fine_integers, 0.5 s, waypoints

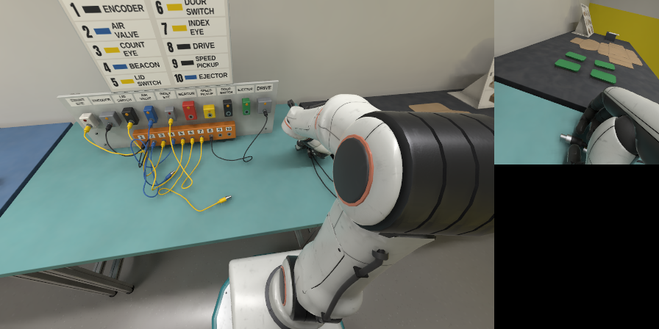R 565 -205 850, 37 0 -93, 0 -100 0, 10, tips 24 44 155, 25 89 157, 9 62 105, -14 57 94, -31 55 84. Base. Head -8 49. Camera 18 145 1410, 65 -9 -75, -14 -99 0
56509,-20492,85045,-30833,85,-5923,1015,2407,4410,15463,2463,8935,15679,878,6175,10539,-1404,5695,9394,-3053,5518,8445,0,0,0,-1355,8489

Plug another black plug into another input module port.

56499,-20315,84648,-30837,86,-5963,1025,2341,4382,15492,2436,8936,15677,866,6224,10541,-1406,5701,9411,-3006,5603,8417,8,-4,0,-1330,8487
